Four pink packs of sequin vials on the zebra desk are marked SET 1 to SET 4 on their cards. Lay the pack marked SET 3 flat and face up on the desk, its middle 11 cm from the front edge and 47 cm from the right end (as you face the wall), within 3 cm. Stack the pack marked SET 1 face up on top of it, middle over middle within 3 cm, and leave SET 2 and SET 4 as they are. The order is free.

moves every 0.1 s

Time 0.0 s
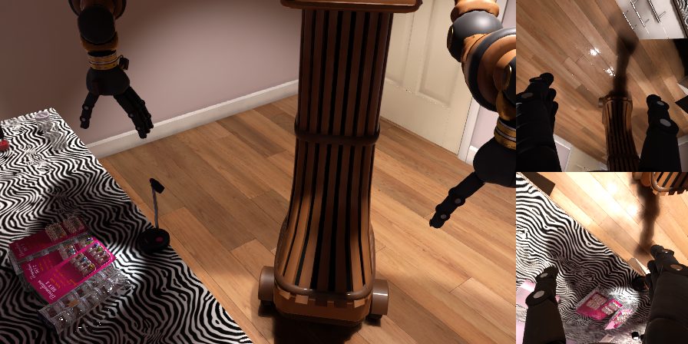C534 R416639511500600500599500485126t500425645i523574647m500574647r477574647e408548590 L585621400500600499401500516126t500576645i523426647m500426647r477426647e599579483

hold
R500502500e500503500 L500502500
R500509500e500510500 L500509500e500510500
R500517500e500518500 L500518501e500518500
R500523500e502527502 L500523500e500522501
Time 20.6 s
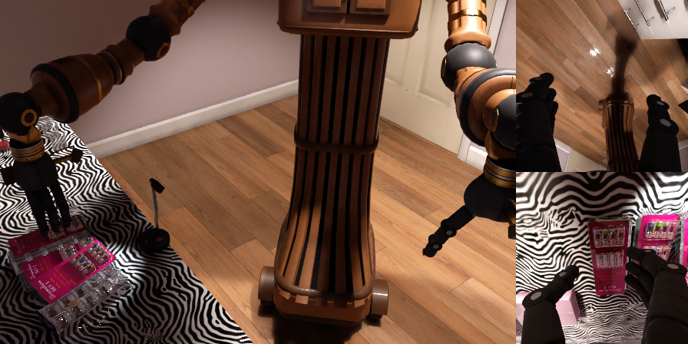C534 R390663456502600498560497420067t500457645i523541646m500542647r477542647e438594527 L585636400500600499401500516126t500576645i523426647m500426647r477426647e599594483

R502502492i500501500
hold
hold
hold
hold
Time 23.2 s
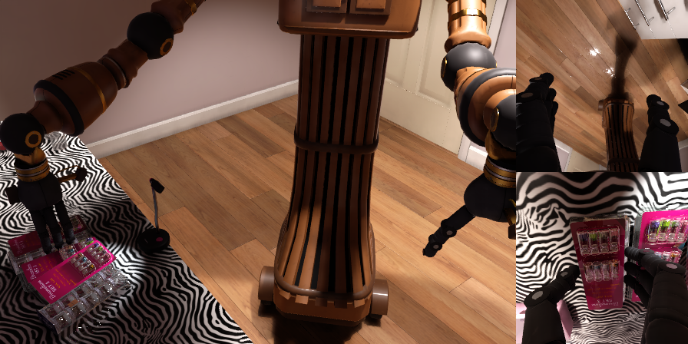C534 R391672454501600498559497419061t500460645i523539647m500539647r477539647e440590521 L585636400500600499401500516126t500576645i523426647m500426647r477426647e599594483

Ri500499500m500499500r500499500
Rt500506500i500498500m500498500r500498500
Rt500511498i500497499m500497499r500497499
Rt500513498i500496499m500495499r500495499
Ri500495499
Rt500512498i500493499m500493499r500493499
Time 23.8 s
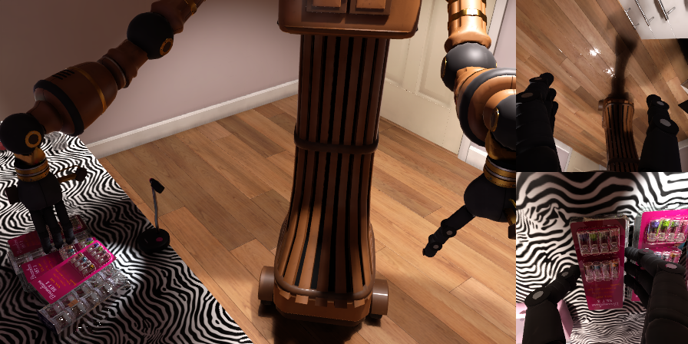C534 R391672454501600498559497419059t500461645i523538646m500538647r477538646e440590521 L585636400500600499401500516126t500576645i523426647m500426647r477426647e599594483

R500498500
R500497500
R500496500
R500495500
R500495501
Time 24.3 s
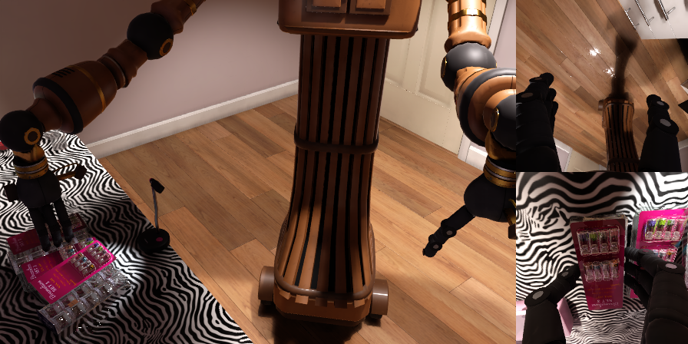C534 R391670454501600498559497419059t500461645i523538646m500538646r477538646e440590521 L585636400500600499401500516126t500576645i523426647m500426647r477426647e599594483

R500495501
R500495501
R500496500
hold
hold
hold
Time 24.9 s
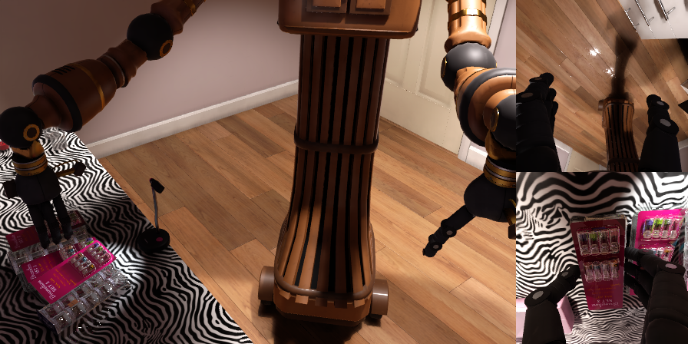C534 R391668454501600498559498419059t500461645i523538646m500538646r477538646e440591523 L585636400500600499401500516126t500576645i523426647m500426647r477426647e599594483

R500498504
R499498509
R499498513
R499497514
R499497515
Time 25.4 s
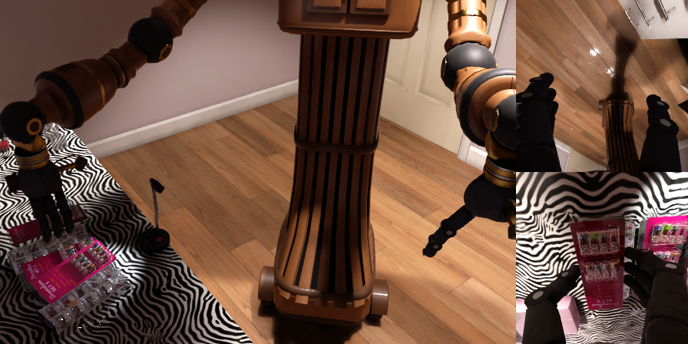C534 R390667459501600498559498419059t500461645i523538646m500538646r477538646e438596530 L585636400500600499401500516126t500576645i523426647m500426647r477426647e599594483

R499498516
R499499519
R498499521
R497499522
R498499523
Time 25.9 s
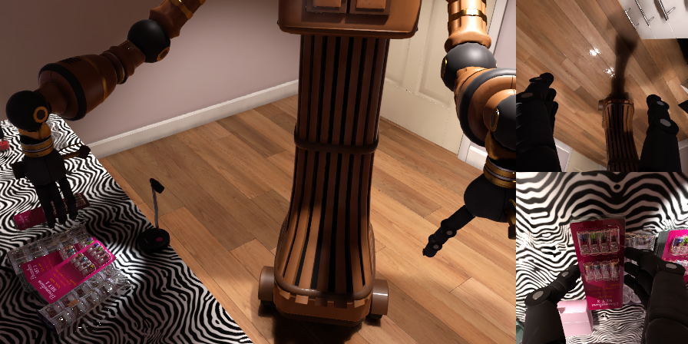C534 R389667469501600498559498419059t500461645i523538646m500538646r477538646e434601543 L585636400500600499401500516126t500576645i523426647m500426647r477426647e599594483

R498500524
R498502526
R498502526
R497502526
R496502525
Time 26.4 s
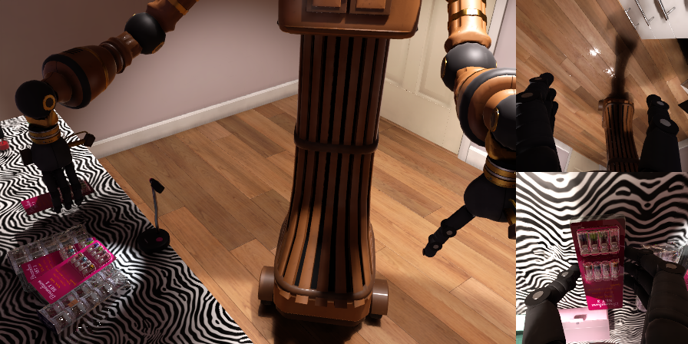C534 R388668483501600498559498419059t500461645i523538646m500538646r477538646e428601559 L585636400500600499401500516126t500576645i523426647m500426647r477426647e599594483

R496503525
R496503524
R496504523
R496504522
R496504521
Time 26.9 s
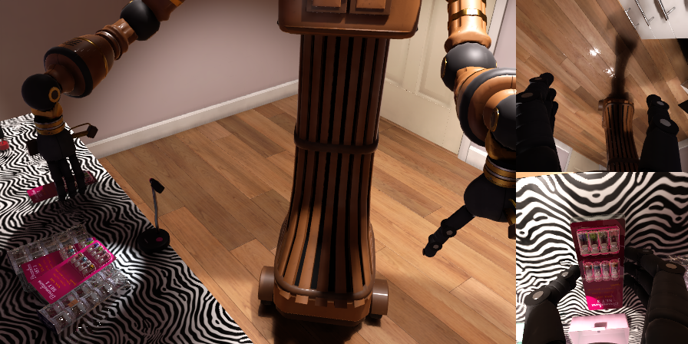C534 R385670496501600498559498419059t500461645i523538646m500538646r477538646e423597573 L585636400500600499401500516126t500576645i523426647m500426647r477426647e599594483

R495505520
R494506519
R494507517
R495507516
R495507514
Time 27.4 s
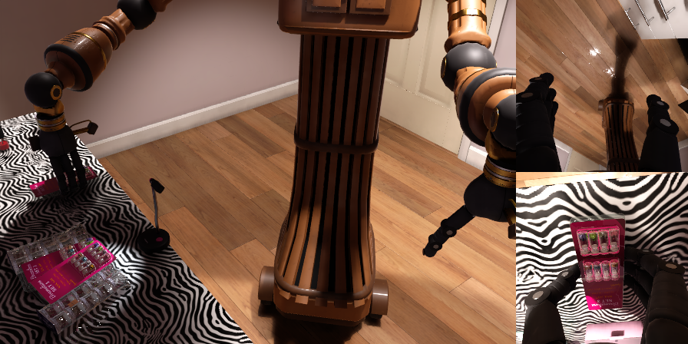C534 R382674506501600498559497419059t500461645i523538646m500538646r477538646e421593580 L585636400500600499401500516126t500576645i523426647m500426647r477426647e599594483

R495506512
R496506510
R497504508
R499502505
hold
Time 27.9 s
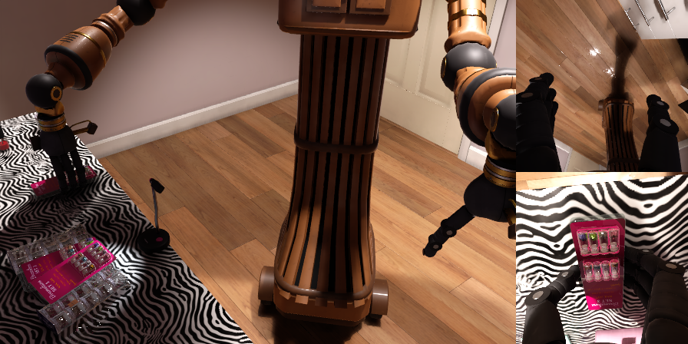C534 R380677511502600498559497419059t500461645i523538646m500538646r477538646e420591583 L585636400500600499401500516126t500576645i523426647m500426647r477426647e599594483

hold
hold
R500501500
R500502500
R500503500
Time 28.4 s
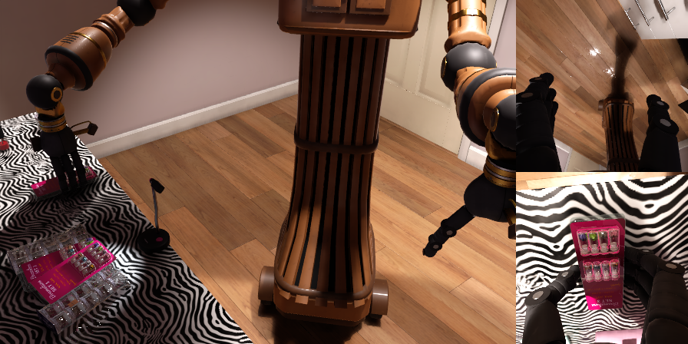C534 R380677511502600498559497419059t500461645i523538646m500538646r477538646e420592583 L585636400500600499401500516126t500576645i523426647m500426647r477426647e599594483

R500503500
R500503500
R500503500
hold
hold
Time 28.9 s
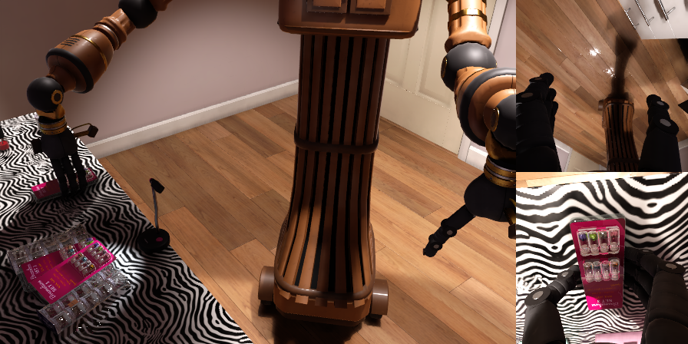C534 R380679511501600498559498419059t500461645i523538646m500538646r477538646e421593582 L585636400500600499401500516126t500576645i523426647m500426647r477426647e599594483

hold
Rt500506499i500497500m500497500r500497500
Rt500501500i500500501m500500501r500500501
Rt500498500i500502500m500502500r500502500
R500501500t500497500i500503500m500503500r500503500
Rt500495500i500503499m500503499r500503499
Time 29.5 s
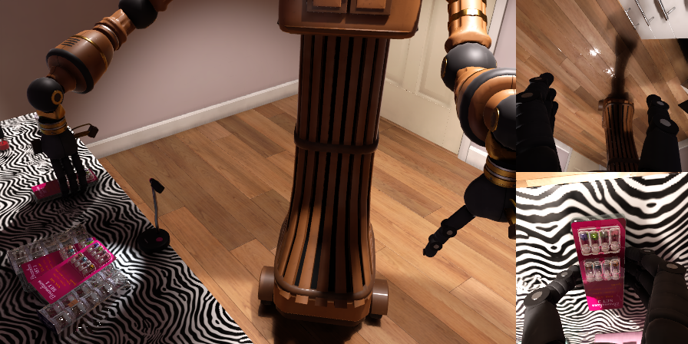C534 R380679511501600498559498419063t500460645i523540646m500540647r477540647e421593582 L586636400500600499401500516126t500576645i523426647m500426647r477426647e599594483

Rt500491500i500507500m500507500r500507500
Rt500490500i500505500m500505500r500505500
Rt500490500m500504500r500504500
Rt500492500
Ri500501500
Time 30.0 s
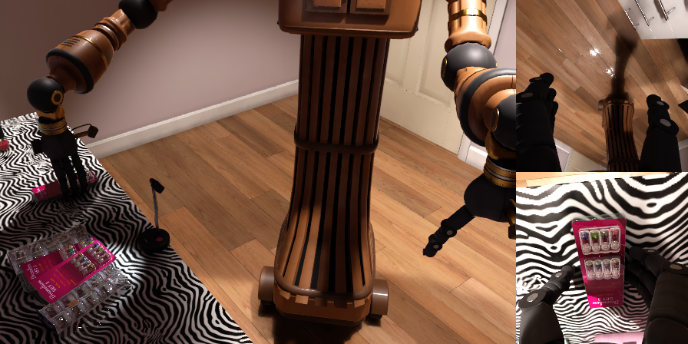C534 R380679511501600498559498419078t500450645i523545646m500546647r477546647e421593582 L585636400500600499401500516126t500576645i523426647m500426647r477426647e599594483

R500498501
R500495501
R499491500t500502500
R500488500t500503500
R500486500t500504500
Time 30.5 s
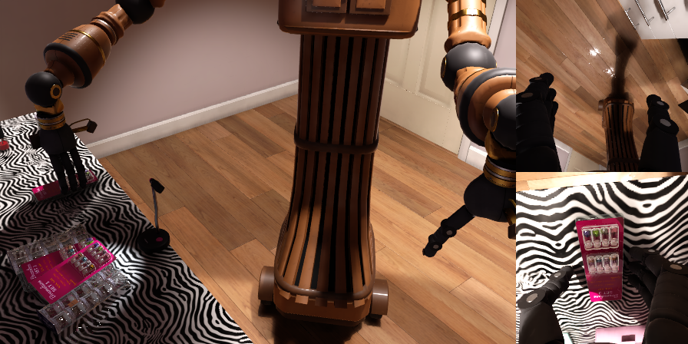C534 R380675511501600498558498419079t500449645i523546646m500546647r477546647e419591583 L585636400500600499401500516126t500576645i523426647m500426647r477426647e599594483

R500486500
R500487500
R500489500
R501492500
hold
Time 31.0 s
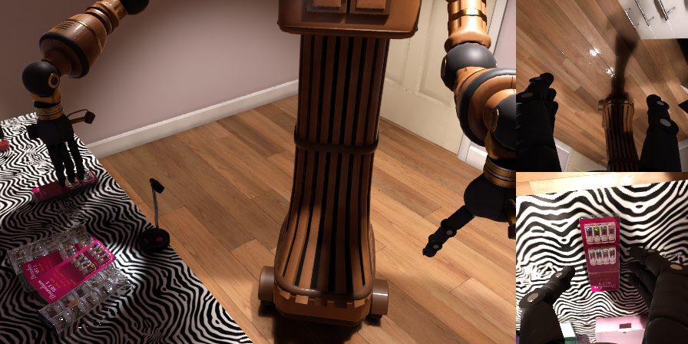C534 R380669511501600498559498419077t500452645i523546646m500546647r477546646e416585585 L585636400500600499401500516126t500576645i523426647m500426647r477426647e599594483

hold
hold
R501496493500499500500
R503492486
R505489480501499501500
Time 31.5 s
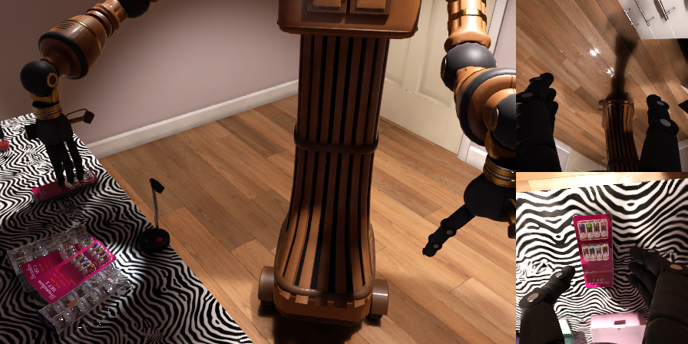C534 R381667507501600498559498420077t500452645i523546646m500546647r477546646e417587583 L585636400500600499401500516126t500576645i523426647m500426647r477426647e599594483

R505487476501498501500i500499500
R506486473500497500500i500500501
R507486470500497500500i500500501
R508487466501498501500i500501500
R510488462501497501500
